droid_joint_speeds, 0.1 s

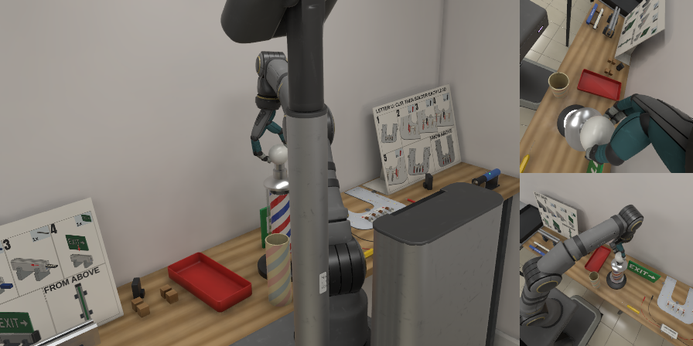R joints 27 27 2 58 7 95 -88, 459 -194 337, -22 -44 -87, 39 78 -49, 42, tips 13 11 105, 18 66 105, 3 65 105. Torso joints 516. Base. Camera -574 607 831, 75 -54 -39, -60 -80 -6

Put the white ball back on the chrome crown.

[-0.19, 0.01, -0.37, -0.01, 0.00, -0.25, 2.09, 0.66, 0.001, -0.010, 0.000, 0.000, 0.000, 0.000, 0.000, 0.000, 0.000, 0.000, 0.000, 0.000, 0.00]
